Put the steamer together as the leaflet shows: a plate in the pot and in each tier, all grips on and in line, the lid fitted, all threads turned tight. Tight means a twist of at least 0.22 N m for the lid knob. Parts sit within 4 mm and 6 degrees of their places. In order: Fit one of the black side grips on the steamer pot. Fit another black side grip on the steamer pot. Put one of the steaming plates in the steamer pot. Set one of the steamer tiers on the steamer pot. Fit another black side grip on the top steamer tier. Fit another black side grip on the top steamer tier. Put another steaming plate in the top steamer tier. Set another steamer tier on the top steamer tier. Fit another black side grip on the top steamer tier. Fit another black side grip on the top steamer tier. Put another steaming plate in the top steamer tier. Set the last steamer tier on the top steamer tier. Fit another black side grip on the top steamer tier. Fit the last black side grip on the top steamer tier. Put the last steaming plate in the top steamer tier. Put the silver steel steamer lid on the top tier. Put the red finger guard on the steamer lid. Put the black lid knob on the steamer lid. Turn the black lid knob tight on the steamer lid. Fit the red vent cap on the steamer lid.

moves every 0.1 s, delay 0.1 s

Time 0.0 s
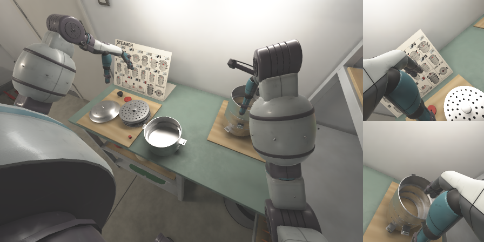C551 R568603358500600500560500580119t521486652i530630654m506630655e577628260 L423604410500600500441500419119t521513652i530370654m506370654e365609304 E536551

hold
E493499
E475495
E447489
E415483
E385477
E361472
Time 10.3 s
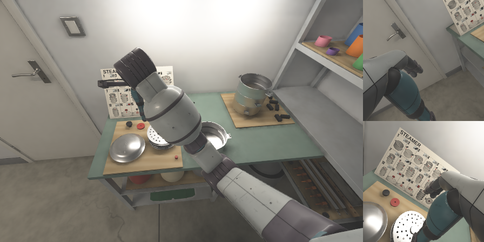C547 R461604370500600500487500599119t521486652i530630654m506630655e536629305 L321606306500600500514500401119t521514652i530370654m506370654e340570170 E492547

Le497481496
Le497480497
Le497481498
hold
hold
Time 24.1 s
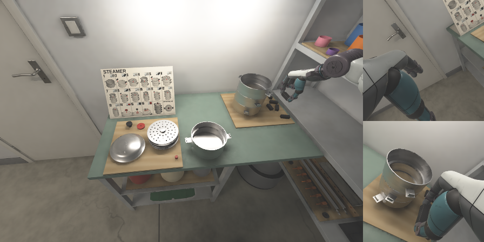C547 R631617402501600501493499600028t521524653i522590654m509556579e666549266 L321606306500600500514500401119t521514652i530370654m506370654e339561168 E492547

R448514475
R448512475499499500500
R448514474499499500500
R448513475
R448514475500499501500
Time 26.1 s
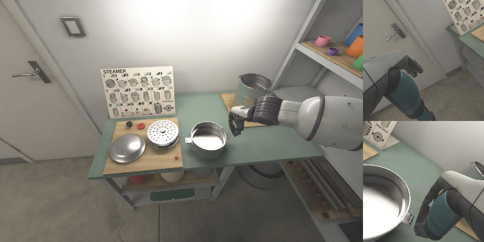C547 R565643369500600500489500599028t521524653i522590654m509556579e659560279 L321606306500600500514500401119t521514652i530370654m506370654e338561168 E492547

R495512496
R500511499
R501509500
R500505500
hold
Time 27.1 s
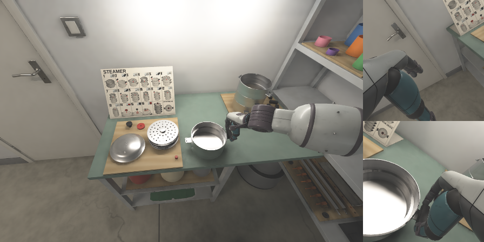C547 R563650368501600500489500599028t521524653i522590654m509556579e658563280 L321606306500600500514500401119t521514652i530370654m506370654e338561168 E492547

R500504500
hold
hold
R500503500
R500504500
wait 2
R500502500
R500500500t501518497i503482497
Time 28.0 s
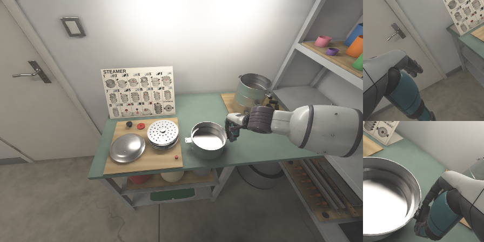C547 R563651368500600500489500599028t521524653i522590654m509556579e658564280 L321606306500600500514500401119t521514652i530370654m506370654e338561168 E492547

Rt500506499i501494499
Rt500499500i500501500
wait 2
Rt500499500i499500500
Rt500497500i500502500
Rt500493500i500507500m500499504
Ri500508500m500500507
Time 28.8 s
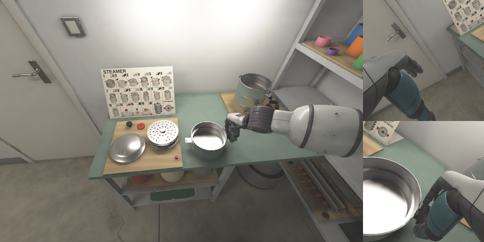C547 R563651368500600500489500599036t521519653i522595655m509555580e658564280 L321606306500600500514500401119t521514652i530370654m506370654e338561168 E492547

Rt501497500i500505500m500500507
Ri500501500m500500508
Rm500500506
Rm500499505
hold
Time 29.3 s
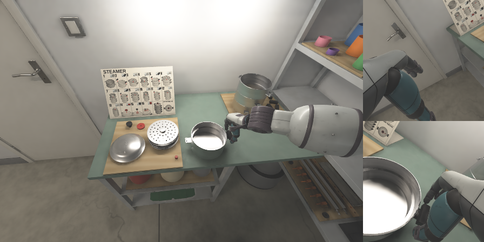C547 R563651368500600500489500599041t522516653i522600655m509555591e658564280 L321606306500600500514500401119t521514652i530370654m506370654e338561168 E492547

Rm500500502
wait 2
R500487500
R500472500t500499500i500501500
R503458502
R507453505
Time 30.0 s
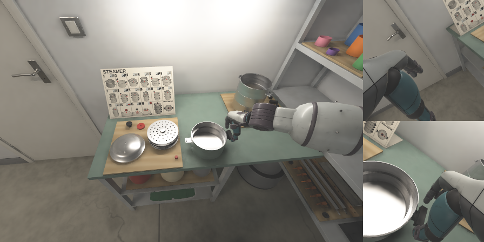C547 R563643368500600500489500599041t522516653i522600655m509555593e659560278 L321606306500600500514500401119t521514652i530370654m506370654e338561168 E492547

R516453513e506480493
R524458519e506480492
R534467527
R539475531500500500500
R542481533
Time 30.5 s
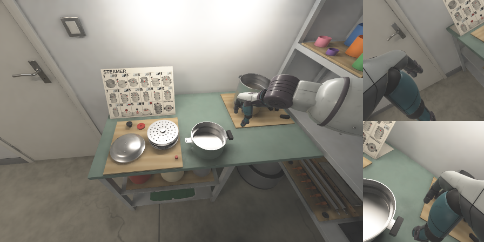C547 R574623377501600500489500599042t522515653i522601655m509555593e663552274 L321606306500600500514500401119t521514652i530370654m506370654e338561168 E492547

R542484534
R543485534
R543485534
R543485534
R543485534e498494506
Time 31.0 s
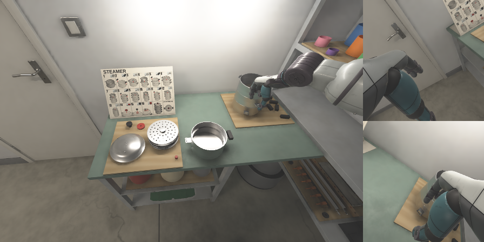C547 R596614394500600499488501599042t522515653i522601655m509555593e663550273 L321606306500600500514500401119t521514652i530370654m506370654e338561168 E492547

R543485533
R542485534501499500500
R542486534
R543486534
R543485533
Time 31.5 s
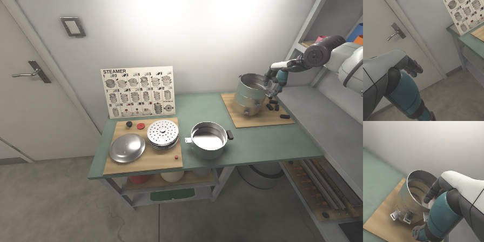C547 R618607411500600500487500599042t522515653i522601655m509555593e660549279 L321606306500600500514500401119t521514652i530370654m506370654e338561168 E492547

R542485534
R542485534
R542488534e484499527
R542497533e482500529
R540509532e480503530
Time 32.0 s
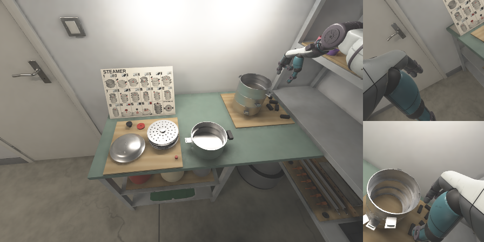C547 R642600430499600499487500599042t522515653i522601655m509555593e653550292 L321606307500600500514500401119t521514652i530370654m506370654e338561168 E492547

R531529525
R520544517501500499500
R510554507
R504556502
R500557499e494520503
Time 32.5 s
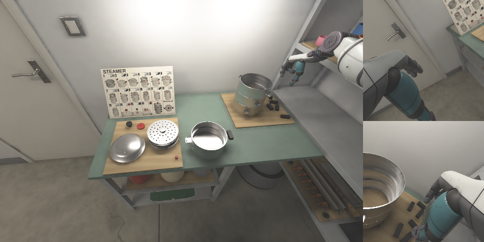C547 R652621437499600500487500599042t522515653i522601655m509555593e646558300 L321605306500600500514500401119t521513652i530370654m506370654e338561168 E492547

R499557500e492520504
R499557500e490521506
R499557500
R500543500
R500531500
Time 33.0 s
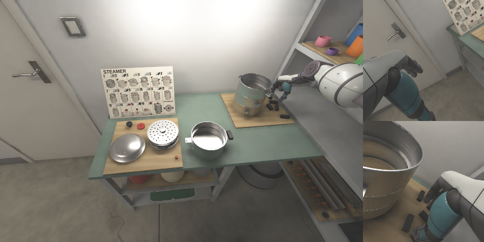C547 R652647438500600500487500599042t522515653i522601655m509555593e640569304 L321606306500600500514500401119t521514652i530370654m506370654e338561168 E492547

R500516499
hold
hold
hold
R498509500
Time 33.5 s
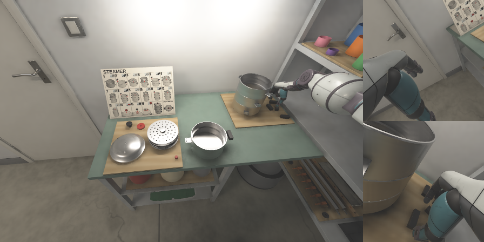C547 R652653437500600500487500599042t522515653i522601655m509555593e639571304 L321606306500600500514500401119t521514652i530370654m506370654e338561168 E492547

R496517500
R496522500
R498520501
R499519500
R499516500
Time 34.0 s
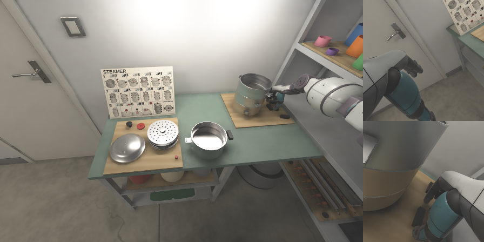C547 R651661437500600500487500599042t522515653i522601655m509555593e635576306 L321606306500600500514500401119t521514652i530370654m506370654e338561168 E492547

R500510500
hold
hold
Rt500502500i500498500
Rt500506500i500495500
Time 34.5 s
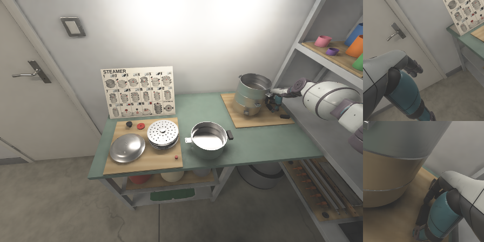C547 R651665438500600500487500599041t522515653i522600655m509555593e634578307 L321606306500600500514500401119t521514652i530370654m506370654e338561168 E492547

Ri500495500
Rt499504500i500495500
Rt499503500i500495500
Rt499503500i500495500
Rt500503500i500495500
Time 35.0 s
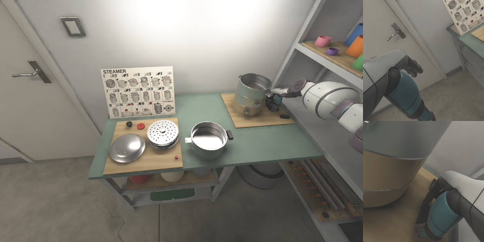C547 R651665437500600500487500599031t521522653i522593655m509555593e634578307 L321606306500600500514500401119t521514652i530370654m506370654e338561168 E492547

Rt501500500i500499500
Rt501508499i501492499m500500498
Rt501518497i502483497m500499496
Rt501523496i503477495
Rm500500496
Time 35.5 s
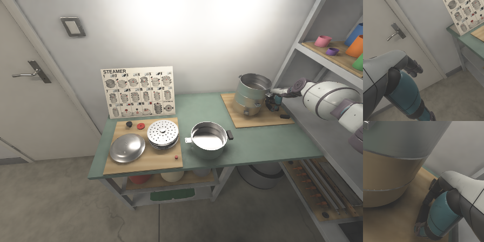C547 R651665437500600500487500599028t521524653i522590655m509554590e634578307 L321606306500600500514500401119t521514652i530370654m506370654e338561168 E492547

Rt502524495i504476494m500500496
Rm500500496
Rm500500496
R500498500
R500486500t502524495m500500496
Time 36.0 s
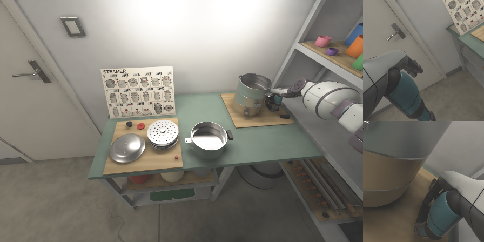C547 R651664437500600500487500599028t521524653i523590655m509554583e634578306 L321606306500600500514500401119t521514652i530370654m506370654e338561168 E492547

R500471500e514482494
R500456500m500501497e518475492
R500447499e518473491
R500442500e516474491
R500441500e513475493
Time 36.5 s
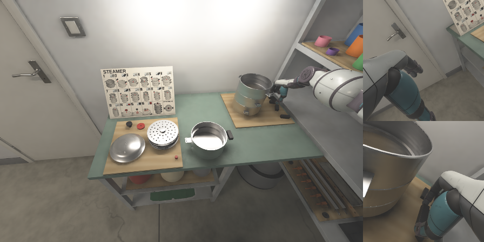C547 R651639437501600500487500599028t521524653i523590655m509555580e642566302 L321606306500600500514500401119t521514652i530370654m506370654e338561168 E492547

R500443500e511477494
R500441500e509476495
R499443499e507478497
R496442498e507478496
R486449492
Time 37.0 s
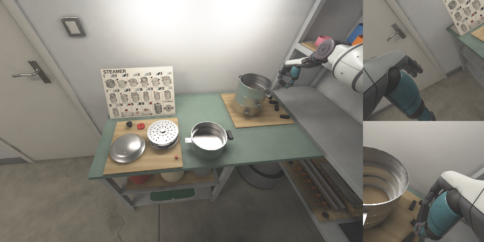C547 R650613437500600500487500599028t521524653i523590655m509555580e647554299 L321606306500600500514500401119t521514652i530370654m506370654e338561168 E492547

R474457486
R462473480
R454490476
R450503473
R450509473e511498483
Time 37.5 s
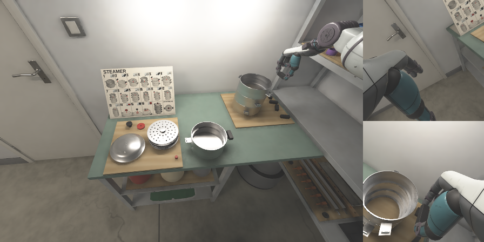C547 R631601427501600501487499599028t521524653i523590655m509555580e655550289 L321606306500600500514500401119t521514652i530370654m506370654e338561168 E492547

R449512474t503525495m500501499e508498487
R449512474e506498490
R449512473
R450511473
R450512473499500500500
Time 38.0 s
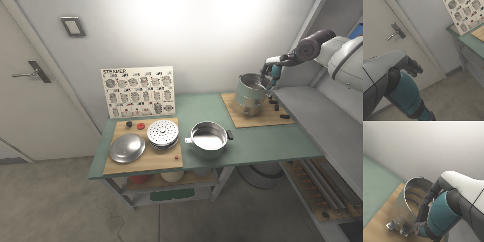C547 R605607413501600501487499599029t521524653i523590655m509556579e658550284 L321606306500600500514500401119t521514652i530370654m506370654e338561168 E492547

R450512473
R449512474
R449511474
R450511473e495503508
R450511473e494503510
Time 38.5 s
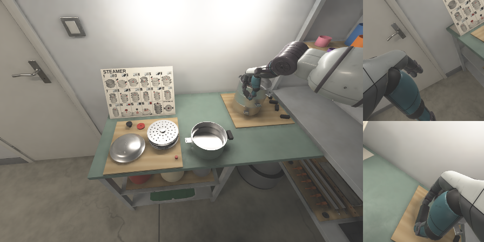C547 R579613400501600501488500599029t521524653i523590655m509556579e657553286 L321606306500600500514500401119t521514652i530370654m506370654e338561168 E492547

R450511473e492506512
R450512473e489509515
R449511474e487509518
R450512473e485511520
R450511473e482512522
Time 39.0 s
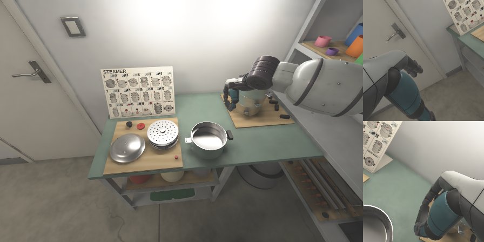C547 R553619386501600500488500599029t521524653i523590655m509556579e651557294 L321606306500600500514500401119t521514652i530370654m506370654e338561168 E492547

R450510474500501500500e480513523
R450511474e477514525
R450512473e474515526
R450514473e472517527
R451516475e469518527
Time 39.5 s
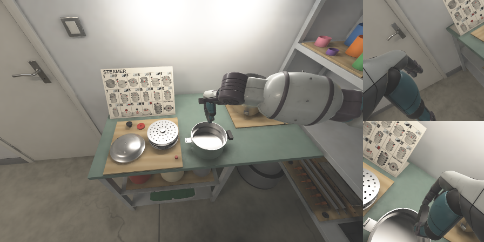C547 R527624373501600501489499599029t521524653i523590655m509556579e639564306 L321606307500600500514500401119t521514652i530370654m506370654e338561168 E492547

R456525477e470522523
R463530481e472523517
R476533486499500500500e480522510
R488527493e489516504
R497517497
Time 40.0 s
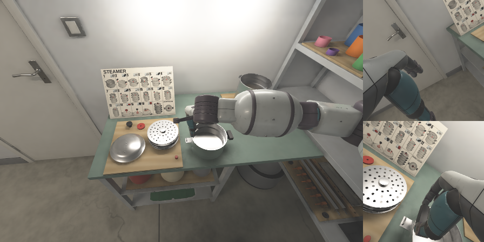C547 R511639364501600500489500599029t521524653i523590655m509556579e627575314 L321606306500600500514500401119t521514652i530370654m506370654e339561168 E492547

R500505500
R500500500t504525495i503477495
hold
R498500499
R492503496500501500500
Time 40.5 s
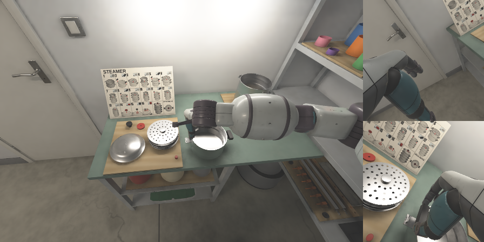C547 R511640364501600500489500599028t523524653i523590655m509556579e627576314 L321606306500600500514500401119t521514652i530370654m506370654e338561168 E492547

R487506493500502500500
R487513494500502500500
R492517497
R497516499
R500512499e498503500
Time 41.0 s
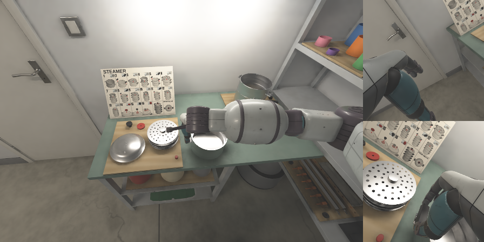C547 R506646362501600500491500600028t523524653i523590655m509556579e622581315 L321606306500600500514500401119t521514652i530370654m506370654e339561168 E492547

R500508500
R500507500t501524495
hold
hold
hold
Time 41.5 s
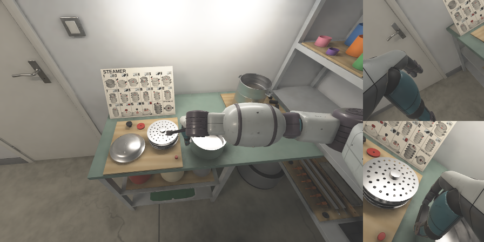C547 R506649362501600500491500600028t522524653i523590655m509556579e622581315 L321606306500600500514500401119t521514652i530370654m506370654e338561168 E492547

hold
R500503500
R500506500
R500507501
R500506501
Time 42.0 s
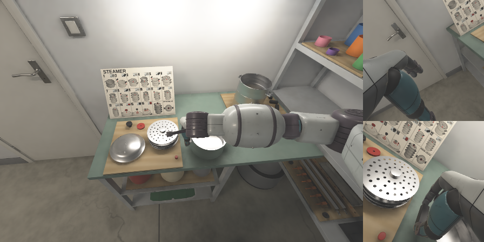C547 R506650362501600500491500600029t522524653i522590655m509556579e622582315 L321606306500600500514500401119t521514652i530370654m506370654e338561168 E492547

hold
R500505500
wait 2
R500502500
R500500500t501518496i502482496
Rt500506499i500494499
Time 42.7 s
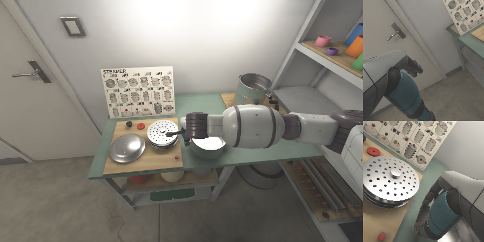C547 R506650362501600501491499600029t522524653i522590655m509556579e622582315 L321606306500600500514500401119t521514652i530370654m506370654e338561168 E492547

Rt500499500i501500500
Ri500501500
Ri500501500
Rt500499500
Rt500497500i500502500
Rt500494500i500507500m500499504
Rt500494500i500509500m500498508
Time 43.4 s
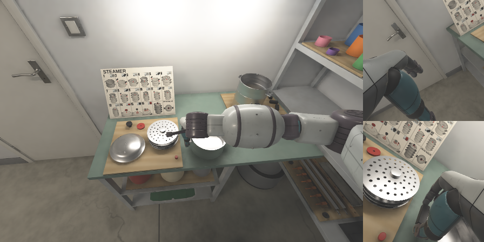C547 R506650362501600500491500600036t522519653i522595655m509556580e622582315 L321606306500600500514500401119t521514652i530370654m506370654e338561168 E492547

Rt500497500i500505500m500498509
Rm500500508
Rm500500506
hold
Ri499500500m500500502
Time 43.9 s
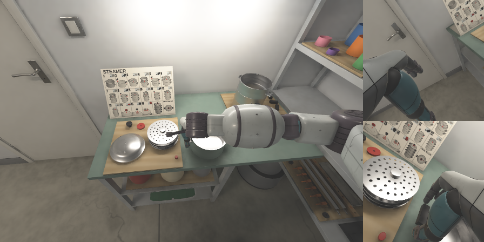C547 R506650362501600500491500600041t522516653i521600655m509554592e622582315 L321606306500600500514500401119t521514652i530370654m506370654e338561168 E492547

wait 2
R500487500
R500474500e502487504
R500468501e502483505
R500474500e501487504
R500485500e500493503
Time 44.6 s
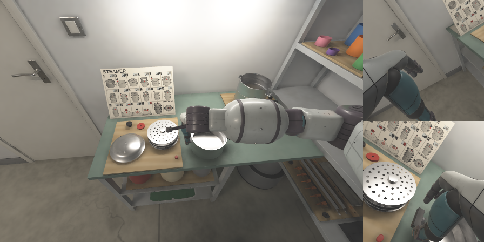C547 R506641362500600500491500600041t522516653i521600655m509554592e623577317 L321606306500600500514500401119t521514652i530370654m506370654e338561168 E492547

R500494500
hold
hold
hold
Rt499497501i501504501m500500506
Rt499488502i505514502m499502525
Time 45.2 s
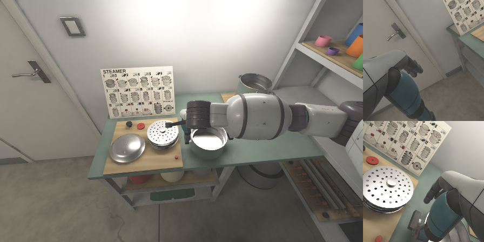C547 R506638362501600500491500600041t522516653i521600655m509554593e623576317 L321606306500600500514500401119t521514652i530370654m506370654e338561168 E492547

Rt500479500i508521501m498528550
Rt500476498i509522498m500567552
Rt500483497i508514497m502563532
Rm503545508
Rm501519499
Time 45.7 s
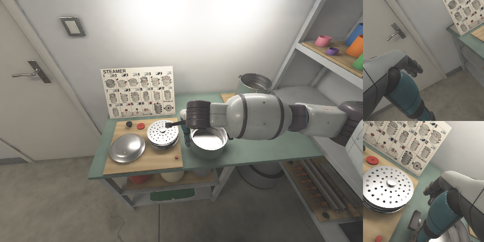C547 R506638362501600500491500600114t521488652i532628654m509617655e623576317 L321606306500600500514500401119t521514652i530370654m506370654e338561168 E492547

Rm500509499
R498500501t500502501i500499500m500497500
R487499506500497500500t500505501i500495500m500491500
R474498513500493500500t500509501i500493500m500489500
R460496520500489500500t500511501i501494499m500489500
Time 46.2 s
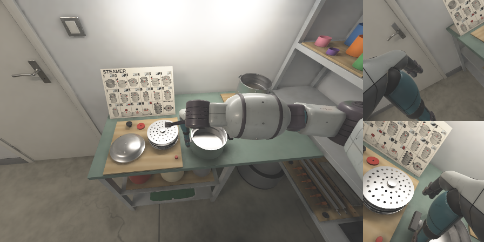C547 R503638363500600500488500599112t521489653i533621656m509622654e619577320 L321605306500600500514500401119t521514652i530370654m506370654e338561168 E492547

R452496525500487500500t501511500m500490500e464497523
R448498526500486501500t500506499i500495499m500489500e461496523
R450501524501486501500t500504498i500493499m500489500e463498520
R463507518501489501500t500506500i500490500m500489501
R477512511501493501500t500509500i500490500m500490500
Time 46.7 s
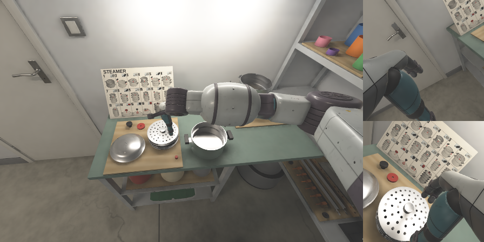C547 R479638375501600500466501594084t521503653i534610655m509605654e601576330 L321606306500600500514500401119t521514652i530370654m506370654e339561168 E492547

R491510505t500510500i500490500m500490500
R497505501500499501500t500511500i500490500m500495500
Rt500511500i500495500m500496500
Rt500510500i500495500
Rt500503500i500495500m500498500
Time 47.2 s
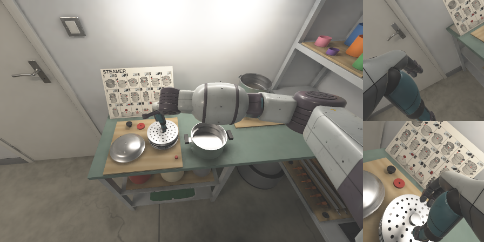C547 R475641377500600500462500592055t521519653i534597655m509594655e598578331 L321606306500600500514500401119t521514652i530370654m506370654e338561168 E492547

Rt500503500
Rt500503500m500497500
R500507499t500501500m500499500
R499516497t500501500m500501500
R499522497
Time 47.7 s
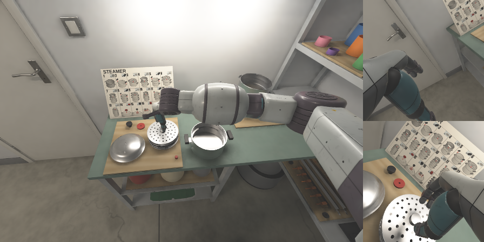C547 R475643377500600500462500592047t521524653i534592655m509591655e598580330 L321606306500600500514500401119t521514652i530370654m506370654e338561168 E492547

R499521499m500501500e498508497
R499517499
R500512500
R500507500
hold
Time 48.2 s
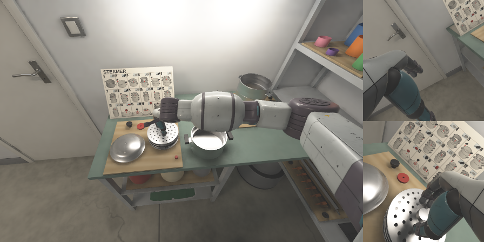C547 R474652377500600500462500592048t521524653i534592655m509592655e597583329 L321606306500600500514500401119t521514652i530370654m506370654e338561168 E492547

Rt500501500i500499500m500499500
Rt500505500i500495500m500495500
hold
Rt500505500i500494500m500495500
Rt500504500i500494500m500495500
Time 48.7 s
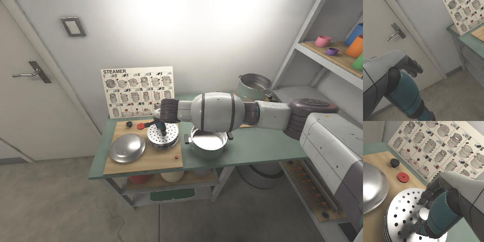C547 R474651377500600500462500592037t522528653i534586655m509587654e597583329 L321606307500600500514500401119t521514652i530370654m506370654e338561168 E492547

Rt500504500i500494500m500495500
Rt500505500i500494500m500495500
Rt500505500i500494500m500495500
Rt500505500i500494500m500499500
Rt500505500i500494500m500501500
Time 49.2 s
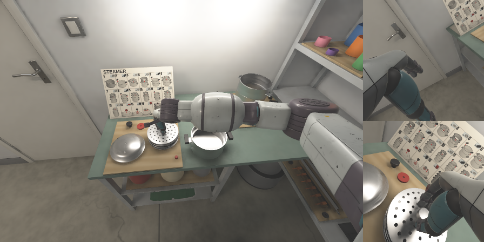C547 R474651377500600500462500592026t522533654i534578655m509581655e597583329 L321606306500600500514500401119t521514652i530370654m506370654e338561168 E492547

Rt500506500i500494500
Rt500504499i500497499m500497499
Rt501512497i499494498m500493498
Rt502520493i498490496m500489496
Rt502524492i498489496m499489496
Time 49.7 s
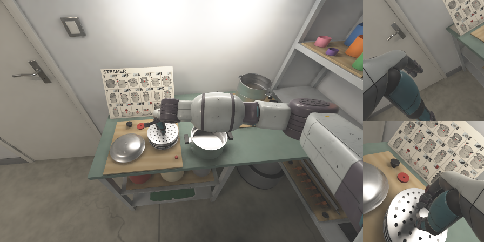C547 R474651377500600500462500592021t522537653i534575655m509581654e597583329 L321606306500600500514500401119t521514652i530370654m506370654e338561168 E492547

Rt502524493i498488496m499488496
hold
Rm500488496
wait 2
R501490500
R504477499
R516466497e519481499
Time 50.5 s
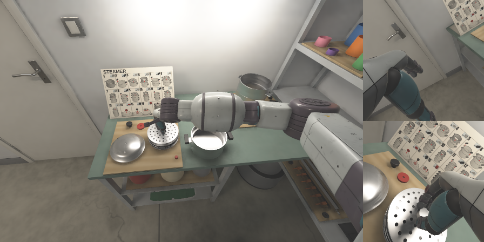C547 R475647376500600500462500592008t522545652i533568653m509577654e598582329 L321606306500600500514500401119t521514652i530370654m506370654e338561168 E492547

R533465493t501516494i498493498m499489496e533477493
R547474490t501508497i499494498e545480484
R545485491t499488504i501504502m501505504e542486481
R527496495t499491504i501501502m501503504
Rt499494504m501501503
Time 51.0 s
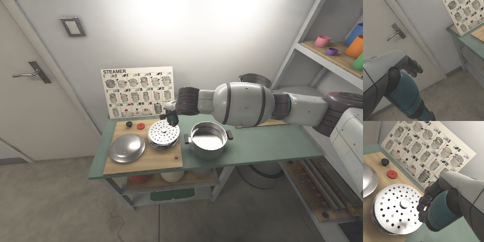C547 R492636373500600500462500592003t521546652i534568654m509571654e615574323 L321606307500600500514500401119t521514652i530370654m506370654e338561168 E492547

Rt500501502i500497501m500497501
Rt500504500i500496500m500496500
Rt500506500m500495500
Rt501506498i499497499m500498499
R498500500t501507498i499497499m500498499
